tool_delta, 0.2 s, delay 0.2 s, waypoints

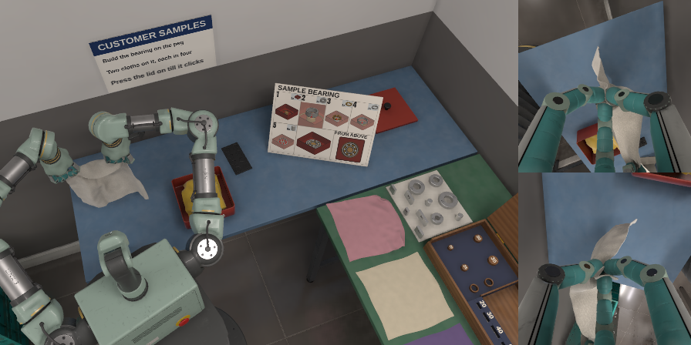R -458 1264 860, -7 98 19, 1 19 -98, 2, tips 0 -11 144, 8 3 143, -7 4 142. L -629 1260 796, -7 98 19, -53 -20 82, 2, tips 0 10 144, 7 -3 143, -8 -4 143. Base. Camera 1560, 0 84 54, 100 -1 0

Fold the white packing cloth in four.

R511496501500500500498t500513492i484493490m515491490 L500500500500500500498t500488493i483509488m517510488 B500500500
